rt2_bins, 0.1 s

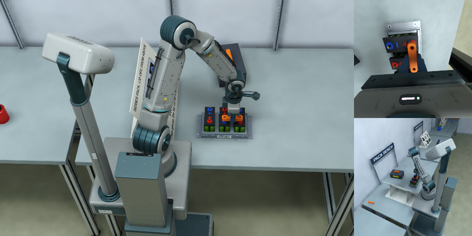R 329 -286 110, 0 0 -100, -100 -4 0, 20. Base. Camera -894 -258 1660, 61 10 -79, 10 -99 -5

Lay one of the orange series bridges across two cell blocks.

0 128 128 126 128 128 128 228 128 128 128
